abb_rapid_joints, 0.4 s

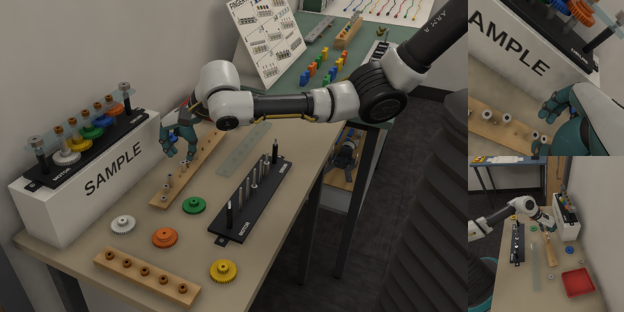R joints 17 20 76 -6 -67 44, 510 -451 68, -1 0 -100, 71 -70 -1, 32, tips 14 23 124, 23 70 126, 7 70 126, -10 41 66, -21 39 59. Torso joints 441. Base. Camera 605 302 608, -23 -77 -59, -96 28 0
MoveAbsJ [17.2,20.0,76.4,-5.9,-66.9,44.1], vmax, fine, tool0;
g_MoveTo 31.8;
Set_thumb [14.5,23.2,124.2];
Set_index [23.4,70.1,125.8];
Set_middle [6.6,70.0,125.6];
Set_ring [-10.3,40.7,65.6];
Set_little [-21.4,38.9,59.4];
Set_torso [441.2];
Set_base [0.0,0.0,0.0];

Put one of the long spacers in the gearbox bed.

MoveAbsJ [16.9,19.5,74.6,-6.7,-64.7,44.7], vmax, fine, tool0;
g_MoveTo 31.9;
Set_thumb [14.6,23.3,124.3];
Set_index [23.3,70.8,125.4];
Set_middle [6.6,69.9,125.6];
Set_ring [-10.3,40.7,65.8];
Set_little [-21.5,39.1,59.4];
Set_base [0.0,-0.1,0.0];
